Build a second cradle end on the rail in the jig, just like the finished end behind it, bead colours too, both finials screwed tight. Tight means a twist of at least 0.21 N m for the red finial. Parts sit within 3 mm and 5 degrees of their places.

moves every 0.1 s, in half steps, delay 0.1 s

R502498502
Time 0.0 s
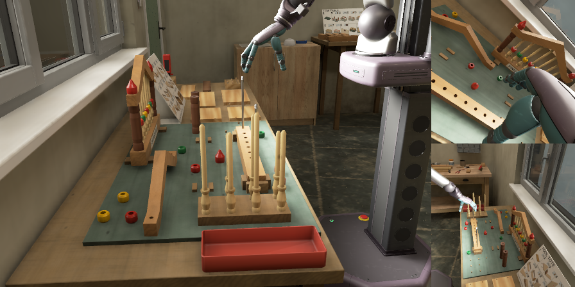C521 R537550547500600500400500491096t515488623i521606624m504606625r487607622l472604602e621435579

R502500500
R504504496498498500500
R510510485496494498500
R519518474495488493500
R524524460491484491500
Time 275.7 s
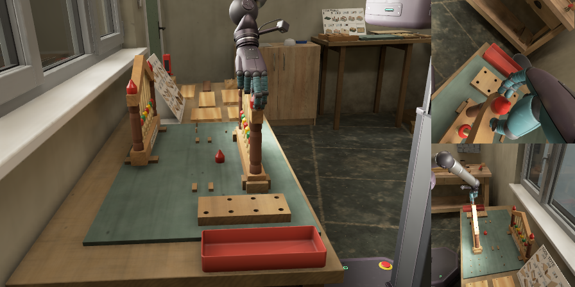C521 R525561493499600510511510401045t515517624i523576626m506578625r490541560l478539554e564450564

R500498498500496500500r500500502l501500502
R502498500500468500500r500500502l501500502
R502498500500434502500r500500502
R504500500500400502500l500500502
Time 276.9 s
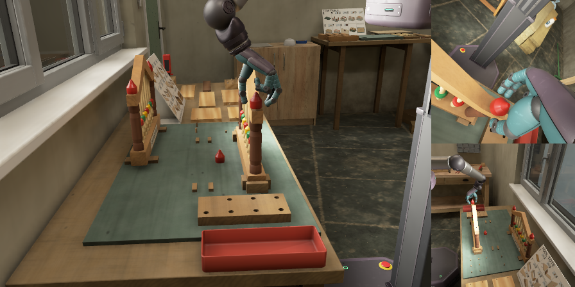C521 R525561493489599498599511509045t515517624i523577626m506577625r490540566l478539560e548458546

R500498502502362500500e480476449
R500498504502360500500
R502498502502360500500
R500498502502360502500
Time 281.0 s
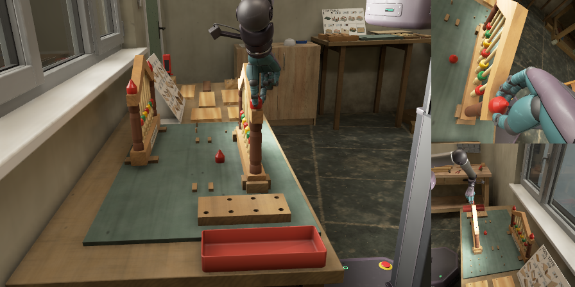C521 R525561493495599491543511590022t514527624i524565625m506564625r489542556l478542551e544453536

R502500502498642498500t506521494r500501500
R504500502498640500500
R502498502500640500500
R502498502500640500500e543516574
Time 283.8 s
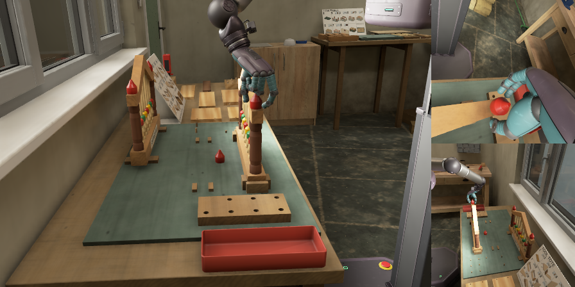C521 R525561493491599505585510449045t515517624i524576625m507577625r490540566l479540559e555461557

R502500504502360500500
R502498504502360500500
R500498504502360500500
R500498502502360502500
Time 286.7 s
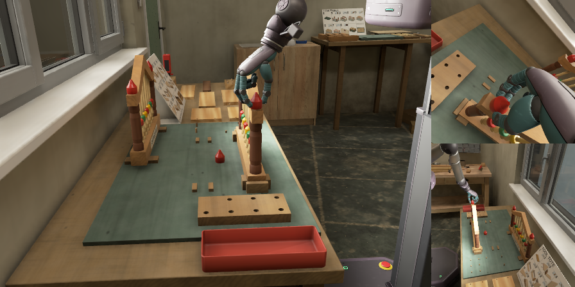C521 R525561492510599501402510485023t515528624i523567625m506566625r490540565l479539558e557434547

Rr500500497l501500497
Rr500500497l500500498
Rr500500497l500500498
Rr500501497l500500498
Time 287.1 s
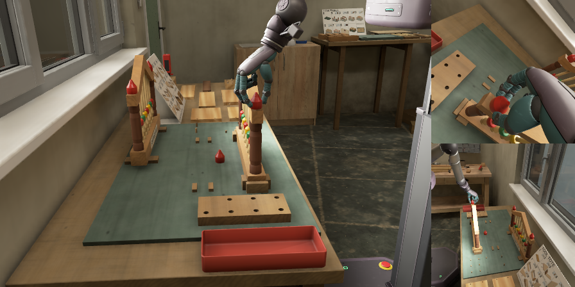C521 R525561492510599501402510485023t515529624i524566625m506566625r490540561l479540555e557434547

R502498500500504500500
R502498502500532500500r500501497l500501498
R500498502500566500500e479518483
R500498502500602500500
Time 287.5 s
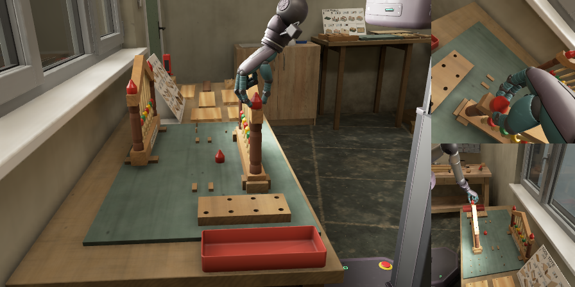C521 R525561493510599501401510490023t515529624i524566625m506566625r490541558l479540553e557434546

R500498502500622500500r500501499l500501499e458540460
R502498504500634498500
R504498504500638498500e460548460
R506498504502640498500r499502499
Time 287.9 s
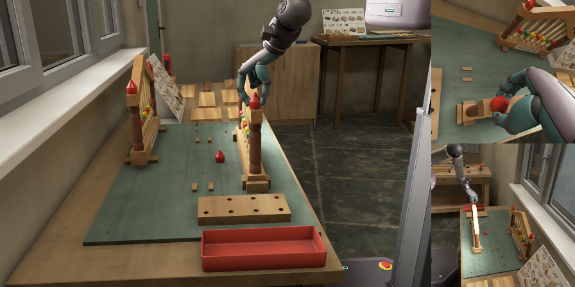C521 R524561492508599492422511561023t515528624i524566625m506566624r490542556l478542551e551440541

R506498504502640498500
R506498504502640498500e477552485
R504498506500640500500
R504498504500640500500
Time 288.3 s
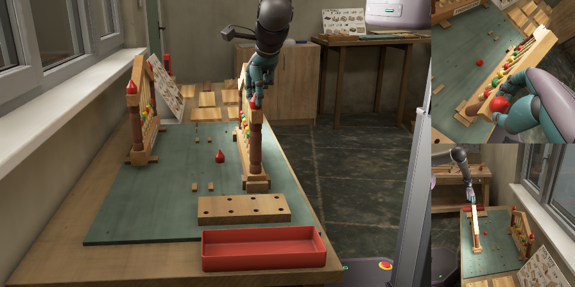C521 R525561492500599489493511599023t514528624i524566625m506565624r489543556l478542551e545448535

R506498504500640498500
R506498504500640498500e505542530
R504498504498640498500
R502498502500640500500
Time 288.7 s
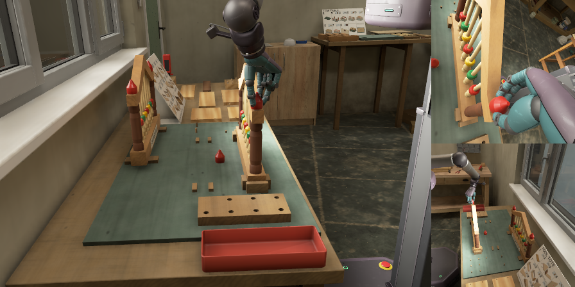C521 R525561493493599493569510572022t514528624i524566625m506565624r489543556l478542551e544456537

R502498502500640500500
R502500500500640500500
R502500500498640500500e545518576
R500498500498640500500
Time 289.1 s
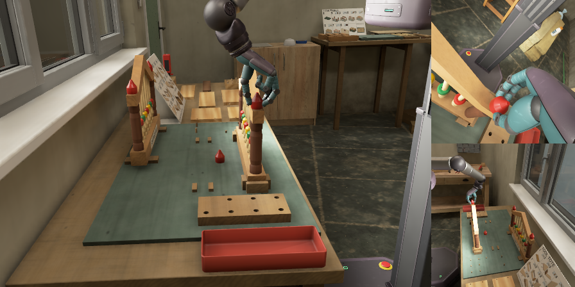C521 R525561493490600501599510498022t513528624i524566625m506565624r489543556l478542551e548460546

R498498500498640502500
R498498500500640502500
R500500500500638502500t505520494
R500498502498626500500
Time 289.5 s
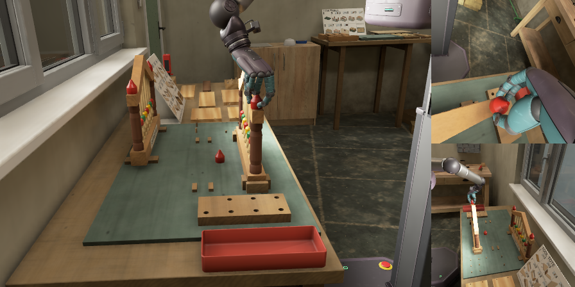C521 R525561493494599508565511425022t514528624i524566625m506565624r489543556l478542551e557460559

R502498502498608500500t503515496i499493498m500495498
R500498502498572502500t500505499i500498500m500498500
Rt499499500i500501500m500501500
Rt500497500i500503500m500503500
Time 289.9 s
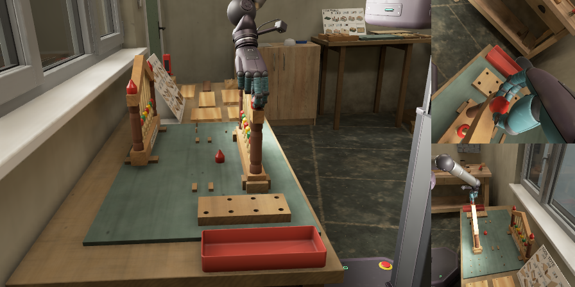C521 R525561493500600510513510401024t513528624i524567625m506566625r489543556l478542551e565454566

Rt501495500i500505500m500505500
Rt502489500i500509500m500511500r500498504l501498502
Rt501491500m500508500r500499503l500499503
Rt501495500m500504500r500498507l501498506
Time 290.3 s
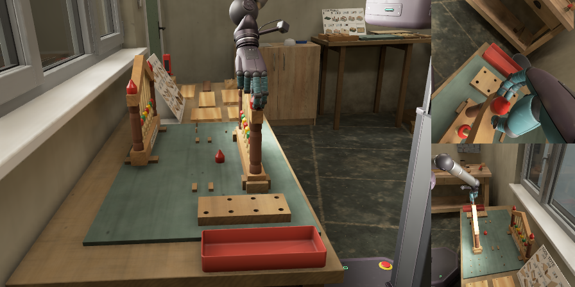C521 R525561493499600510511510401040t514520624i524574625m506574625r490542558l478540552e566453566

Rr500500504
Rr500500504l500500503
R502498500500494500500r500500502l500500502
R504500498500462500500r500500502
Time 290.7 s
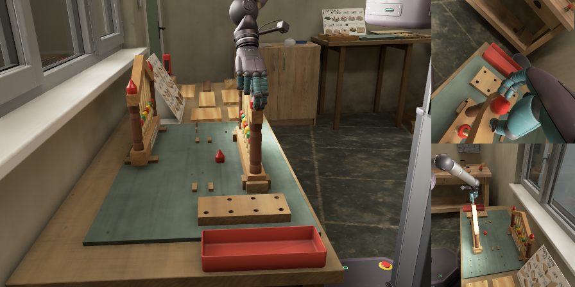C521 R525561493499600510511510401045t515517624i524576625m506576625r490541563l478539558e566453566

R504500498500422500500
R504500498500386500500r500500501l501500501
R502498500500368500500r500499501
R502498502500360500500
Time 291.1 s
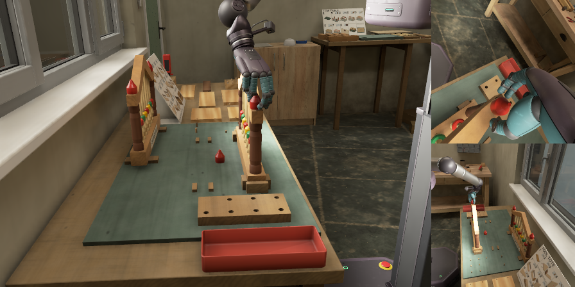C521 R525561493495600509546510412045t515517624i524576625m506576625r490541565l478539559e562459564

R502498502502358500500r500499501
R502500502502356500500
R502500500502356500500
R502500500502356500500
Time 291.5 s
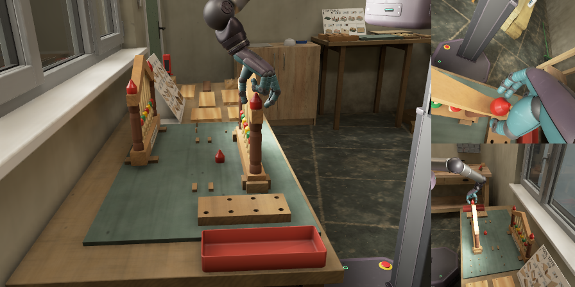C521 R525561493490599502596510475045t515517624i524576625m506576625r490540566l479539559e551462552

R502498500502356500500
R502498502502356500500e475474443
R500496502500356500500
R500496502500356500500
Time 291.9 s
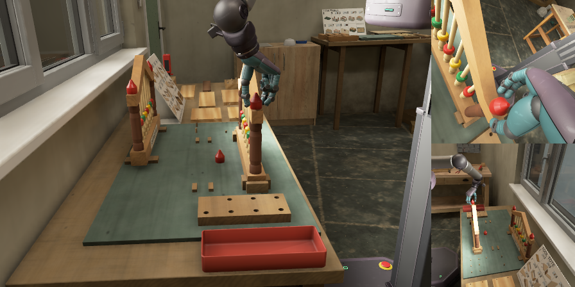C521 R525562493492599493575511566045t515517624i524577625m506576625r490540566l479539559e545458541

R498496504500356502500i500499500
R498498504502358502500e505456488
R492500504500358504500i502497500
R484498501500356504500i505497500
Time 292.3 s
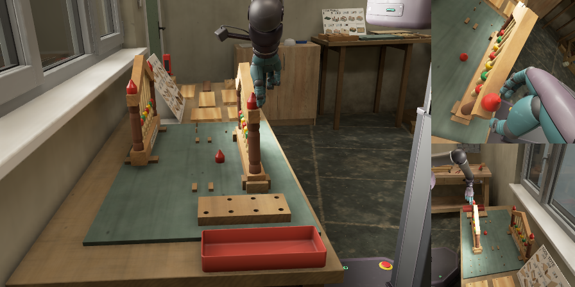C521 R527561493502599489500511599045t515517624i518578625m506576625r490540566l479539559e544452536

R476498499498354506500i508497500e527446519
R488502497500354502500i504501500e534450534
R502500498500356502500i500501500e542452544
R506496498500364502500m500501501
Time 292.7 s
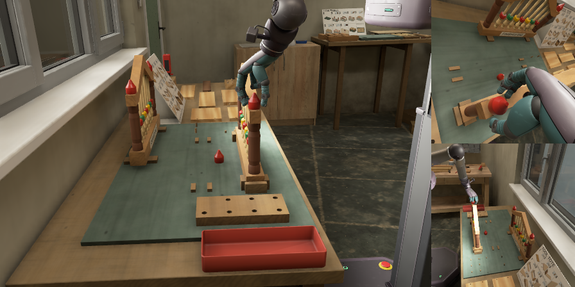C521 R524562493508599492432511573044t515517624i525575625m506576625r490540566l479539559e548443539

R508496498498380500500t500505500i499496500m500496500e544460542
R506498500498418500500
Rt500505500i500496500m500495500
Rt500504500i500496500m500496500
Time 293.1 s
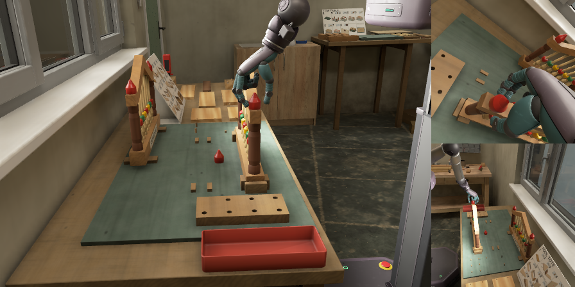C521 R525561493511599500401511506037t515521624i524572625m506573625r490540566l479539559e555436545

R502498500t500504500i500501500m500496500
Rt500504500i500501500m500495500
Rt500504500m501500500
Rt500505500m500501500
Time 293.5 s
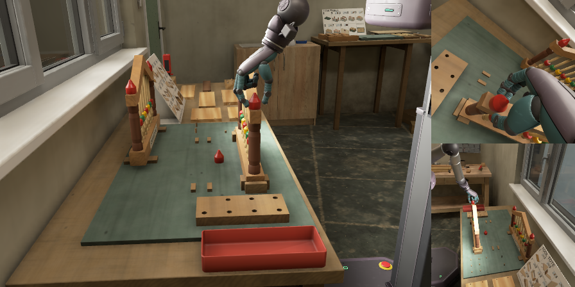C521 R525561493510599499401510503031t515525624i524572625m506569625r490540566l479539559e556435546

Rt500505500
Rt500504500
Rt500504500
Rt500506498i500497500m500496499r500500499
Rt501513496i499493499m500492498r500500497l500500497
Rt502519493i499490498m500489496
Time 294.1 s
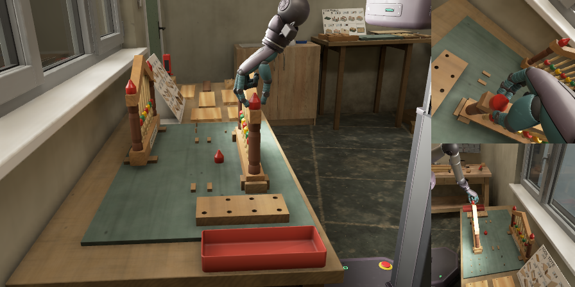C521 R525561493511599499401511504026t515530625i524573625m506570625r490540566l479539559e556435546

Rt502518494r500500497
Rt502519494i499491498r500500497l501501498
Rl501501498
Rr500500497l501501498
Rr500501497l500500498
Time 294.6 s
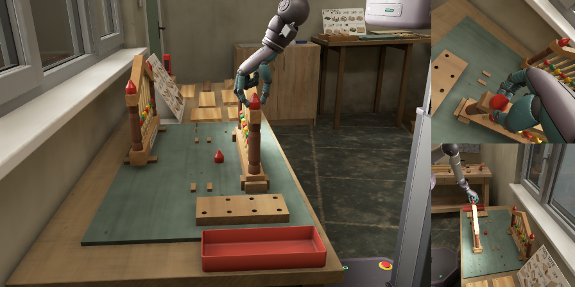C521 R525561493510599499401510504023t515531624i524571625m506569625r490540562l479540556e556436546

hold
R502498500500506500500r500501497l500500498
R502500500500540500500
R502500500500580500500e469528471
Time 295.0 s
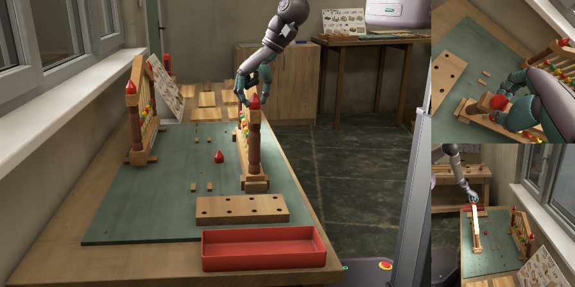C521 R525561493510599499401511504023t515531624i524571625m506569625r490541558l479540553e556436546

R502500502500616500500m500491497r500501499l500501499
R502500502502632500500e456548460
R504500504502634498500
R506500504502624498500r500501499l500501499
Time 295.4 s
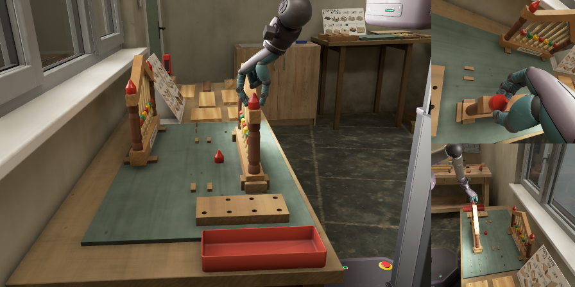C521 R524561492508599493419511557023t515531624i524570625m506568625r490542557l478541552e550441541

R506500504502586498500
hold
hold
hold
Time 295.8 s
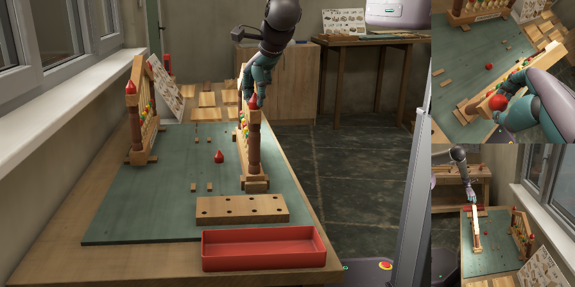C521 R525561492504599490461511591023t515530624i524570625m506567624r490542556l478542551e546447536

hold
R502500508500542500500e494522500
R504500508500584500500e490534502
R504500506500620500500m500493498r499501500e488546501
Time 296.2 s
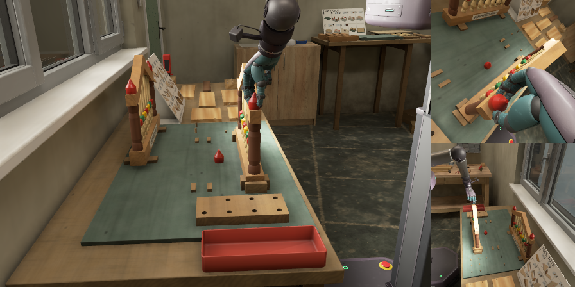C521 R525561492503599490468511594023t515530624i524570625m506567624r490542556l478542551e545448536

R506500506500634500500
R506500506500634498500
R506500508500624498500
R504498508500586498500
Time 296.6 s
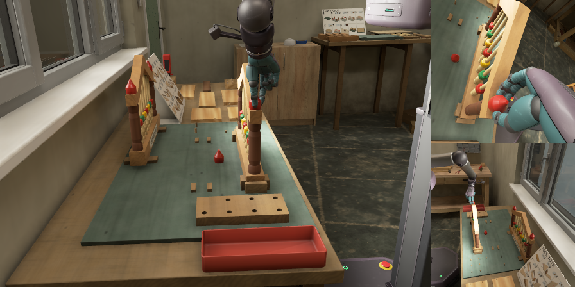C521 R525561492496599490530511595023t514529625i524569625m506566624r490543556l478542551e544455537

R504500508t506521493i498494499m500494498
hold
hold
hold
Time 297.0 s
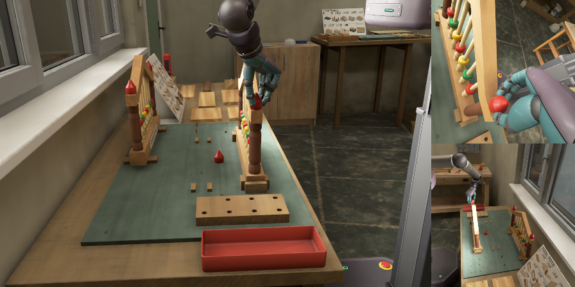C521 R525561492493599492570511570023t512529624i523568625m506566625r489543556l478542551e544458539

Rt504511497i500497499m500497499
Rt499500500i501500500m500500501
Rt500498500i500502500m500502500
Rt500497500i500505500m500505500
Rt502490499i500510500m500510499r500499502l500499501
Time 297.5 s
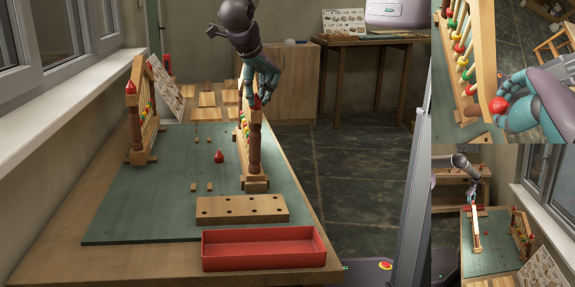C521 R525561493493599492571511570029t511525625i524569625m506567625r489543556l478542551e544458539

Rt503491499i500506500m500508500r500500504l501497503
Rt503492499r500499504l501498506
Rt502498500r501497504l501498505
Rt501501500r501498504l500500502
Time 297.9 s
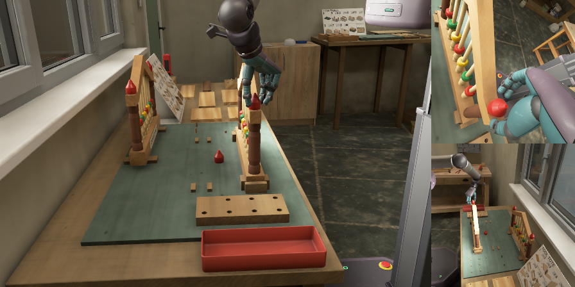C521 R525561493493599492571510570047t515515624i524577625m506576625r490542560l478540555e544458539

Rr500499505l500500502
R502498500500520500500t500502500
R502498500500554500500l501499502e507518520
R502498500500584500500r500500501l500500502
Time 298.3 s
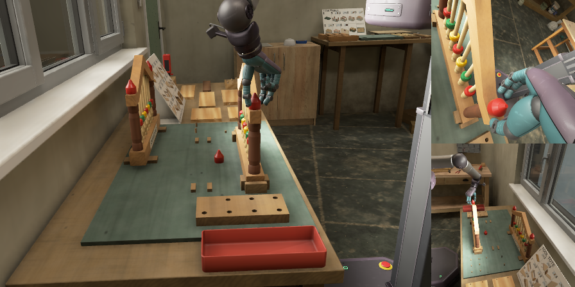C521 R525561493492599493575510566045t515517624i524577625m506576625r490540565l478539558e544458539

R502498500500600500500
R502498500500586500500l500500501
R502498500500554500500
hold
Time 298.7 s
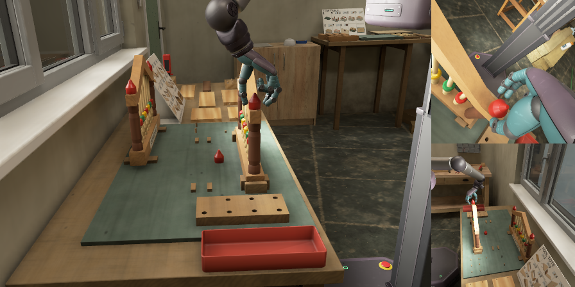C521 R525561493490599498597510523044t515517624i524577625m506576625r490540566l478539559e547461545

hold
hold
R500500498
R498502498498498500500t500505500i500496500m500496500
hold
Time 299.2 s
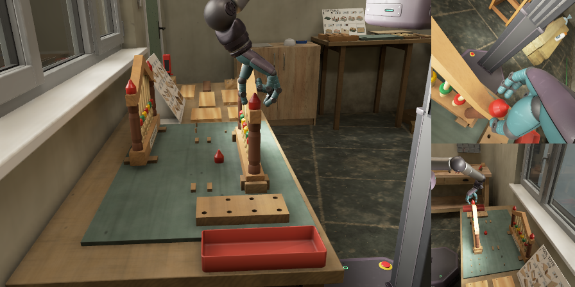C521 R525561493490599499599510514044t515517624i524577625m506576625r490540566l478539560e548461546

R498500498500498500500i500496500m500496500
Rt500504500i500496500m500496500
Ri500496500m500496500
Rt500503500i500496500m500496500
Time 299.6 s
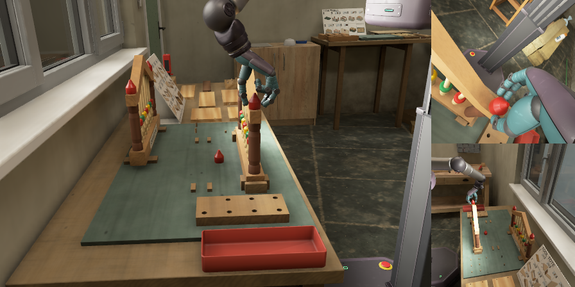C521 R524562492490599498598510515034t515522624i524572625m506571625r490540566l478539560e547462546

Rt500503500i500496500m500496500
Rt500504500i500496500m500496500
Rt500499500i500496500m500496500
Ri500496500m500501500
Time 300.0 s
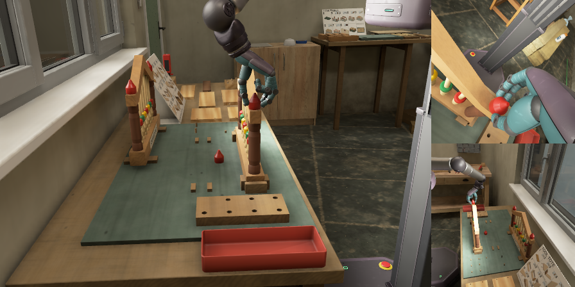C521 R524562492490599498598510515027t515525624i524567625m506567625r490540566l478539560e547462545

Rt501512497i499496499m500496498r500500499l501500499
Rt502524493i498491497m500490496r500500497l501500497
Rt502525492i498490496m500489496
Rt502521494i499490497m499490497r500500497l501500497
R504498500500504500500t502522493i499489497m499490496r500500497l501501497
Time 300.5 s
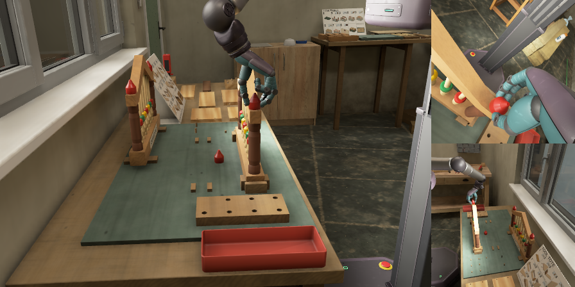C521 R524562492490599498598510515023t515527624i523565625m507565624r490540563l479539557e547462545

R504498500500518500500m499489496
R504498500500536500500t502523493r500500497l500500498
R502498500500552500500t502524492r500501497l500500498
R502500500500562500500t502525492l500500498
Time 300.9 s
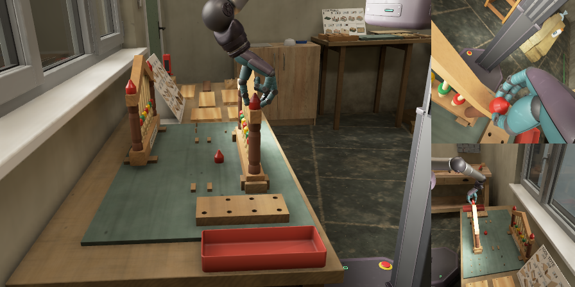C521 R524562492490600499599510506022t515527624i524564625m506564624r490540560l479540554e548462547

R502500500500562500500i498489496r500501498l500501498
R504500500500554500500t502526491m500488495r500501498e522512535
R504500500498536500500t503529490i498487496m500487495l500501499
Rt504531488m500486494r499501499l500501499
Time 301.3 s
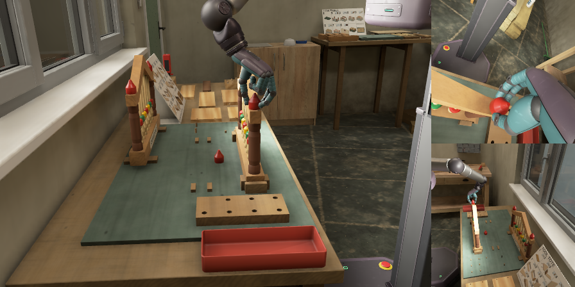C521 R524562493491600503595510471022t514527624i524564625m506565624r490541557l479540552e551463552

Rr499501499
Ri498487495
Rr500501499
Rt503523492i498490497m499489496
Rt501508498i499497499m500496499
Rt500499500i500501500m500501500r500499500
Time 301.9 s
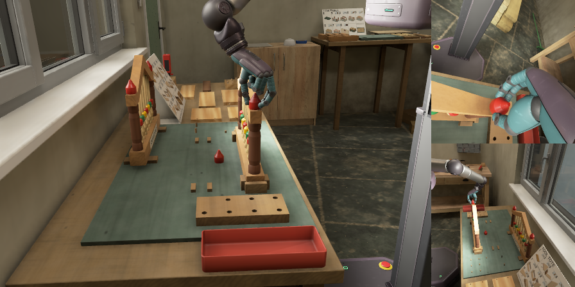C521 R524562493491600503593509464022t514527624i524564625m506565625r490543556l478541551e553464554

Rt500497500i500503500m500503500
Rt500496500i500505500m500505500
Rt501491499i500512500m500512500r500499502l501498502
Rt501492500i500509501m500509501r500499506l500498505
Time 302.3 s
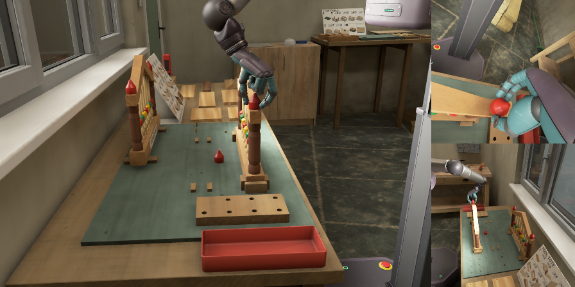C521 R524562493491600503593509464031t514523624i524568625m506569625r490542556l478541551e553464554

Rt501495500r500499505l500499504
Rt500499500l500500503
Rr500501504l500501503
hold
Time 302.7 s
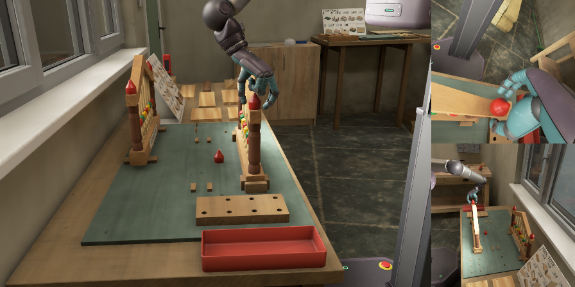C521 R524562492491600503593509464045t515516624i524576626m506577626r490540561l478540556e553464554

Rt500501501l500500502
R502498500500494502500i500501500r500500502
R502498500500458502500r500499501l501500501
R502498502500416502500r500499501l501500501
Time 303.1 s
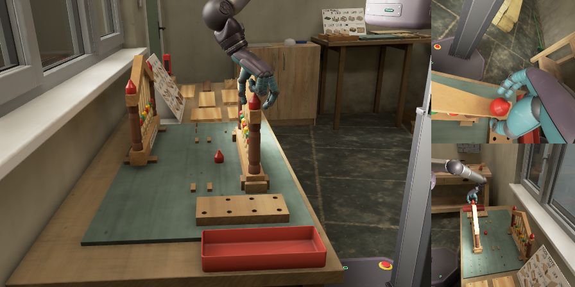C521 R524562493491600503593509464044t515517625i524576626m506577626r490541565l478540558e552464554

R502498502502386500500
R500498502502382500500t500506500i500494500m500494500l500499501
R502498500502416500500
R502498500500456500500t500506500i500494500m500494500
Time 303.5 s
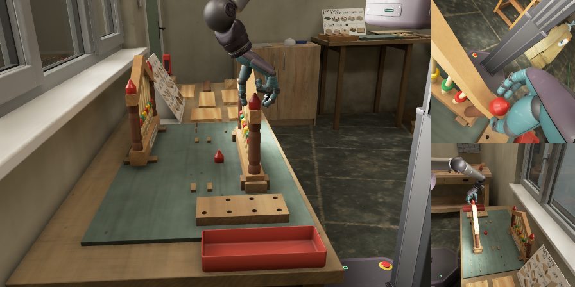C521 R524562493490599497596510527039t515520625i524574626m506574626r490540566l479539559e547462546

R504500502500486500500t500505500i500494500m500494500
R502500502t500505500i500494500m500494500
Rt500501500i500494500m500494500
Ri500494500m500494500
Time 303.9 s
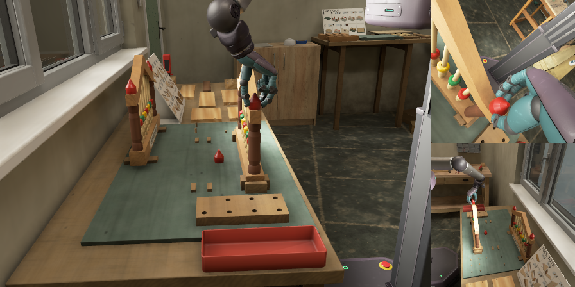C521 R524562493491599495592510538027t515525625i524566626m506566626r490540566l478539559e546461543

Rt501508498i500496499m500497499
Rt502521494i499492497m500492496r500500498l501500498
Rt503532489i498487495m500488494r500500497
Rt504535487i497484494m499485493l501500497
Rr500500497
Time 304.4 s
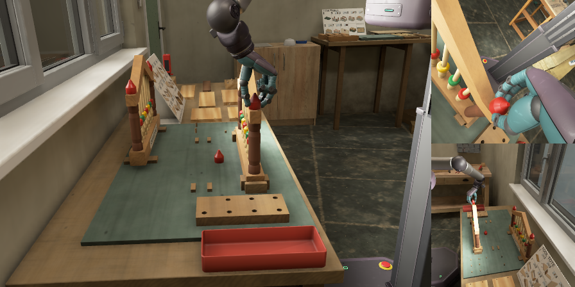C521 R524562492491599496592510538023t515527624i524564625m506564625r490540564l479539558e546461543

R504498500500504500500t504533487m499484493r500500497l501500497
R502498500500520500500r500500497
R502498500500540500500r500500497l500500498
R502498500500556500500r500500497l500500498
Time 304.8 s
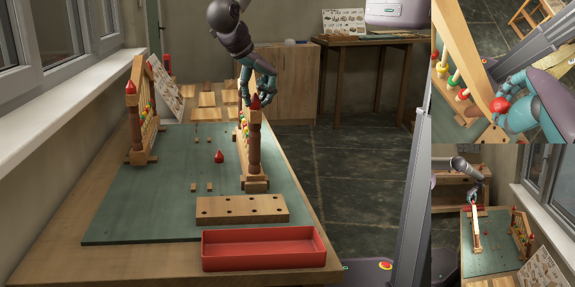C521 R524562492491600496593510535022t515528624i524564625m505564625r490540561l480539555e546461543

R504498500500564500500
R502498498500568502500
R502498498500568502500r499501498l500501499
R502498498500566502500
